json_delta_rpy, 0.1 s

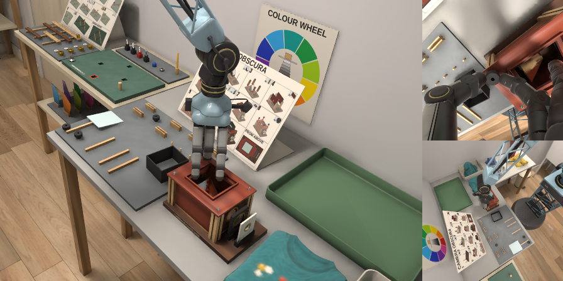R 671 -222 148, 0 0 -100, -69 -72 0, 20, tips 0 -23 175, 30 99 175, 0 21 178, -30 95 176. Camera 55 -749 768, 62 52 -59, 69 -72 10

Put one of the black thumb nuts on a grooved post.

{"arm": {"rotation": {"roll": 0.2, "pitch": 0.4, "yaw": -11.3}, "grip": 0.03}}
